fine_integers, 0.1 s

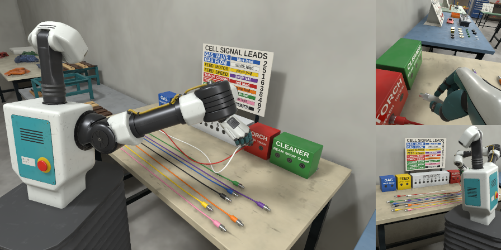R 400 -571 109, 38 -32 -87, -64 -77 0, 3, tips 17 34 124, 16 59 125, 7 44 63, -10 43 56, -22 42 51. Base. Camera -508 -605 587, 87 27 -42, 30 -95 1
39976,-57092,10940,27040,-9852,7226,260,1654,3431,12413,1576,5935,12505,693,4448,6275,-963,4282,5589,-2189,4177,5101,0,0,0

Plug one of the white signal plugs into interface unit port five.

39985,-57103,10890,27036,-9876,7217,0,1758,4313,12169,1693,5110,12246,687,4434,6349,-972,4304,5578,-2157,4179,5096,5,0,-2
